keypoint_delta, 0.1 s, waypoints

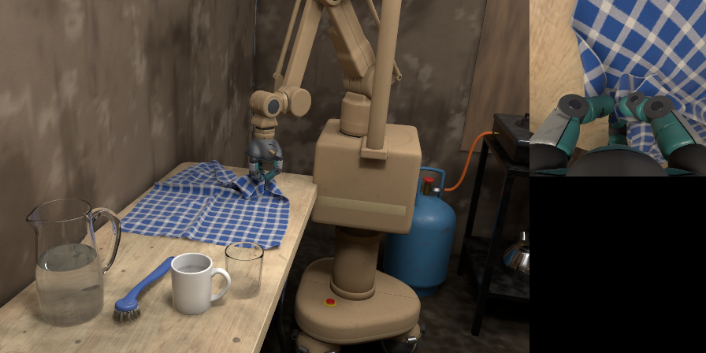R 13 523 1410, 0 100 -1, -99 0 13, 8, tips 0 -15 115, 12 7 114, -12 7 114. Camera 592, 1 35 94, 100 -4 0

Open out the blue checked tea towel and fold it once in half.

R516500494494501505509501499t500508494i487493488m512493488
